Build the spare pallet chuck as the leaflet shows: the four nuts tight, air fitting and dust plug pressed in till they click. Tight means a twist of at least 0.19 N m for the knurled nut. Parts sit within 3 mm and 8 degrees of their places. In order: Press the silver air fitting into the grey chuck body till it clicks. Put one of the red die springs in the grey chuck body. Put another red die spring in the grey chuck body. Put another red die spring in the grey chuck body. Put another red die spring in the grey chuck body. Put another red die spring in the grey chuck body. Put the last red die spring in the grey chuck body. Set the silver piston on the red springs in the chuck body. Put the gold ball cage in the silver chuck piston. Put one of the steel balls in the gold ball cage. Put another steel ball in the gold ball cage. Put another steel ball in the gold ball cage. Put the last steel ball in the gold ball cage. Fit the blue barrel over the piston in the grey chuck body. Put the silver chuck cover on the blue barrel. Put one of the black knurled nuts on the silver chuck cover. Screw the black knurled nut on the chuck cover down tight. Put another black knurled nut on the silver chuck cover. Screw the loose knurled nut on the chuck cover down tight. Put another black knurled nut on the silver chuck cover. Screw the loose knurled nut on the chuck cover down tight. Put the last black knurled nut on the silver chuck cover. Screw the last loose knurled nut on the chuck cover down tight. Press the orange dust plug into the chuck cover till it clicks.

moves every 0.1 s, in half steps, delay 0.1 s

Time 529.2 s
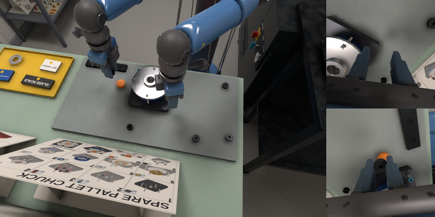C562 R459641358499600500526501596024e490596430 L512641326500600500522500403041e567583384

R569476477500420500500 L570550415498418499500
R564488481500428500500 L563544423498426499500
R555498485501438498500 L554538434497436501500
R537506489501456498500 L539526453497454501500
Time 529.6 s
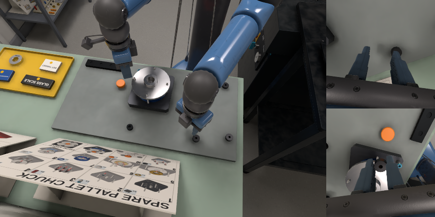C562 R474637353499600500469500595024e494596429 L526652308500600501574500432041e570579374

R523508492500476500500 L522514474500474500500
R511504497498490499500 L507504488500488500500
L501500498
R499500502
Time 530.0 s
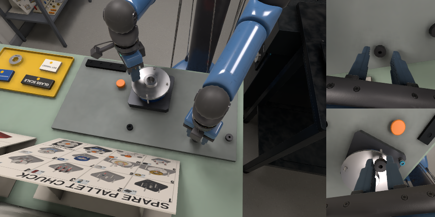C562 R479638352500600500453500588024e495596428 L531655302500600500585500447041e571575368

R499500502500500500500
hold
hold
R500502500
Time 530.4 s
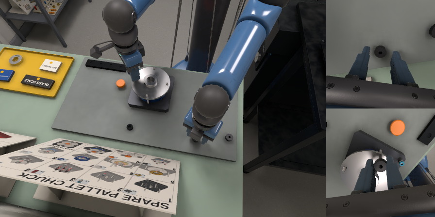C562 R478638352500600500453500588024e495596429 L531655303500600500585500447041e571576368

R500504500
R500508500
R499510502
R501506503
